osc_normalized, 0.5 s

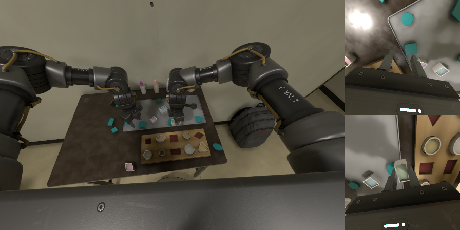R 489 -44 77, 1 0 -100, -97 -23 -1, 28. L 486 182 90, 0 0 -100, 84 -54 0, 46. Base. Camera 121 -3 688, 56 -3 -83, -5 -100 0

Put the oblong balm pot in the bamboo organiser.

[-0.685, 0.048, -0.052, 0.002, -0.006, -0.157, 0.64, 0.194, -0.376, -0.119, 0.003, 0.001, -0.144, 0.17, 0.000, 0.000, 0.000]
